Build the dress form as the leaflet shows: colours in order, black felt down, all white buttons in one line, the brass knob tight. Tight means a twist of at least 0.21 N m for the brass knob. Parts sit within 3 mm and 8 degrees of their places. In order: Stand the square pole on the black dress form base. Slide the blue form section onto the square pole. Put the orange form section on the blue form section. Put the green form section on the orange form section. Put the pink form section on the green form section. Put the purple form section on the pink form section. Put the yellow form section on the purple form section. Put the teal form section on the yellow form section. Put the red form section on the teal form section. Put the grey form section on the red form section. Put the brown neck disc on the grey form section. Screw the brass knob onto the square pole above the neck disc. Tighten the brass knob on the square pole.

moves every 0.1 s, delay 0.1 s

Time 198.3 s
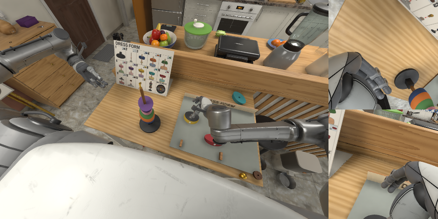C559 R541636333468593518541497591092t510497634i526605635m507605635r489543571e631578276 L416607359581507441506400497027t514477634i525434637m507433637r489457572e358556302

R507505493497502499500
R504503495498501499500
hold
hold
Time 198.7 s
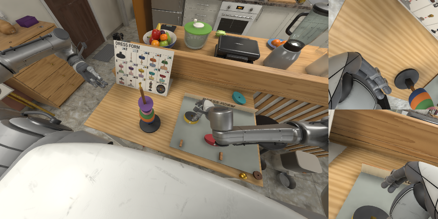C559 R543637331470594515543499590092t510497634i526605635m507605635r489543571e632578275 L416607359581507441506400497027t514477634i525434637m507433637r489457572e358556302

hold
R499510500
R497521502500499501500
R496527501e494515499
R497529500e493515499
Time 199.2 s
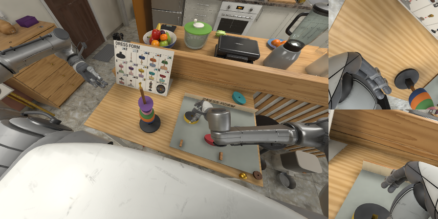C559 R542644332469594515542500591092t510497634i526605635m507605635r489543571e630583275 L416607359581507441506400497027t514477634i525434637m507433637r489457572e358556302

R498525499
R501520499
R502514499
R501510499
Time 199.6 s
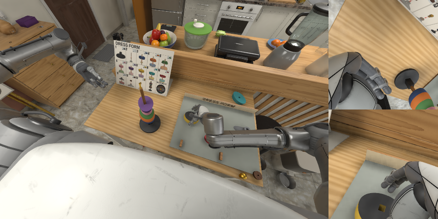C559 R542654332469594515542500591092t510497634i526605635m507605635r489543571e628588273 L416608359581507441506400497027t514477634i525434637m507433637r489457572e358556302

R500506499
hold
R501500499
R501500499
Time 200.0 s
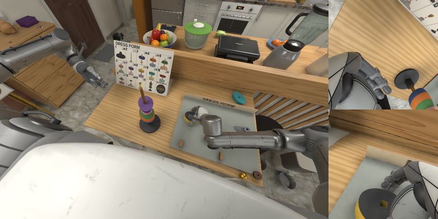C559 R542657332469594515542500591092t510497634i526605635m507605635r489543571e628589272 L416608359581507441506400497027t514477634i525434637m507433637r489457572e358556302

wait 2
Rt501508500i499493500m500494500
Rt502515500i499489501m500486499
Ri499489501m500486499
Rt501508500i500491500m499487499
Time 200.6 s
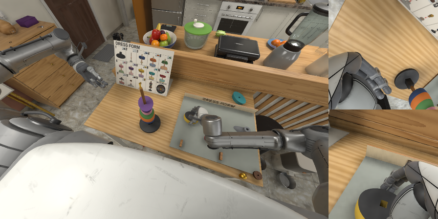C559 R542657332469594515542500591073t511507634i525595636m507596635r489543571e628589272 L416608359581507441506400497027t514477634i525434637m507433637r489457572e358556302

Rt502511500i500493500m499488500
Rt502513500i500493500m499490500
Rt502514500i500492500
Ri500491499m500492499
hold
Ri500491499
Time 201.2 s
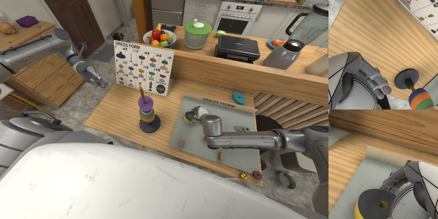C559 R542657332469594515542500591071t511505634i526591635m507593635r489543571e628589272 L416608359581507441506400497027t514477634i525434637m507433637r489457572e358556302

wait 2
R501495499
R501491499
R500487499e502490506
R500484499
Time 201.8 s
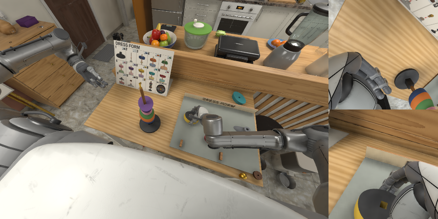C559 R542654332469594515542500591071t511505634i526591635m507593635r489543571e628587273 L416608359581507441506400497027t514477634i525434637m507433637r489457572e358556302

R500484499
R500486499
R501492499
hold
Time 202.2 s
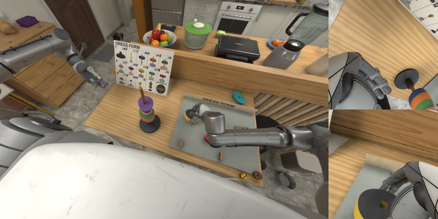C559 R542648332469594515542499591071t511505634i526591635m507593635r489543571e629584274 L416608359581507441506400497027t514477634i525434637m507433637r489457572e358556302

hold
hold
R500487499 Lt501495500i501493498m500494498
R499475498500499502500e505485504 L504498498501501500500t500499500i501490498m500490498
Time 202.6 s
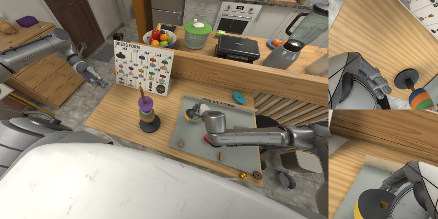C559 R541646332469594515542500591071t511505634i526591635m507593635r489543571e630584274 L416608359581507441506400497027t514476634i525433636m507432636r489457572e358556302

R500467497500498506500e511479498 L514494497504505498500t499503500i500487499m500487499
R501465496500498511500e517478489 L525490495508508496500t499508500i500488500m500488500
R502472496501497515500e519484479 L533486494510510495500t499508500i500491500m500492500
R501480495501496516500 L537484493511512495500t499505500i500495500
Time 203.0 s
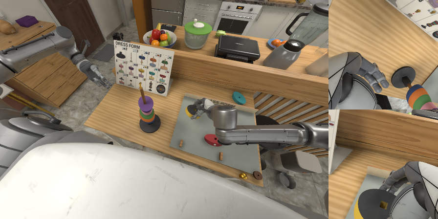C559 R541633331455588514539505592071t511505634i526591635m507593635r489543571e636575270 L425604357574509434501401486047t513481634i526417635m507417635r489457572e359556303

R501484495501496517500 L538483494512513495500
R500486495501496518500 L538483495512512494500
R501486495501496518500 L538483495512512494500
R501486495502496517500 L538483494511512494500
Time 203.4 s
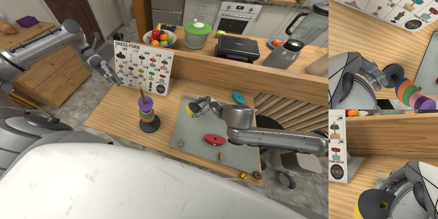C559 R540626330434574511531513594071t511505634i526591635m507593635r489543571e642574258 L440598355561517423488405470051t513483634i526415635m507416635r489457572e362559308

R501486495502496517500e509500475 L537484493511512494500
R501487496501496518500e507501477 L538484492512512494500
R501487496501496518500 L539484492512512494500
R500487496501496518500 L539484493511512494500
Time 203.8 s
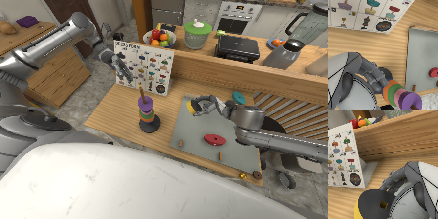C559 R539619328417555508521518596071t511505634i526591635m507593635r489543571e646575247 L456592352548526416474413458051t513483634i526415635m507416635r489457572e367564315

R500487496501496518500 L539484493511512495500
R499487495501496517500 L540484492512512495500
R499489495501497517500 L539486491512512494500
R498490495501497518500 L538487491511512494500
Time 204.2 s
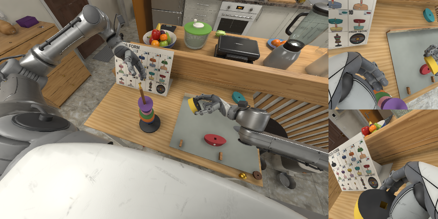C559 R538613326405532503511521597071t511505634i526591635m507593635r489543571e645581239 L473586350534538414458424450051t513483634i526415635m507416635r489457572e376568325

R498491496501496518500 L538489490511512494500
R498492496501496517500 L539491489511512494500
R498494496501497517500 L538491488512512494500
R497494496501497517500 L538491487512512494500
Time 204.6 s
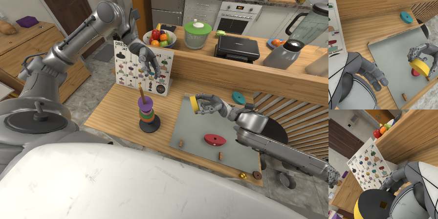C559 R537609325400507498499521598071t511505634i526591635m507593635r489543571e642590234 L489582346521550416443437448051t513483634i526415635m507416635r489457572e389572334

R496493496501496517500 L538491487511512494500
R496493496501496517500 L537491487511512494500
R496493497501496517500e486525498 L536491486512512494500
R496494496501496517500e485525498 L536491486512512494500
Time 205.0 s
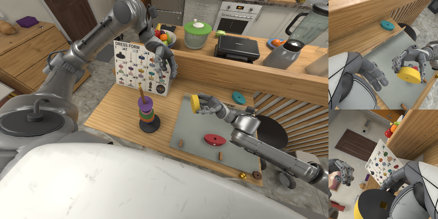C559 R536605323402482492488518598071t511505634i526591635m507593635r489543571e637599232 L505579341511563423428452450051t513483634i526415635m507416635r489457572e403573343

R496494496501496518500e485522501 L536492486512512494500
R496493496501497518500 L537492486511512494500
R495493496501497517500 L536492486511512494500
R495493496501496516500 L535492487511512494500
